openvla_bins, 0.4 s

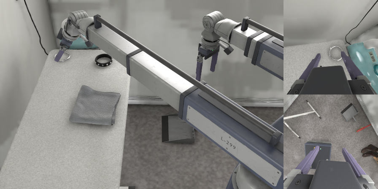R 259 -86 1360, 1 74 68, 73 -47 49, 80. L -342 -181 1408, -47 38 80, 19 -84 51, 70. Camera 1760, -1 -73 -68

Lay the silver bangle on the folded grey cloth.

128 128 128 128 128 128 255 125 128 132 130 136 124 224
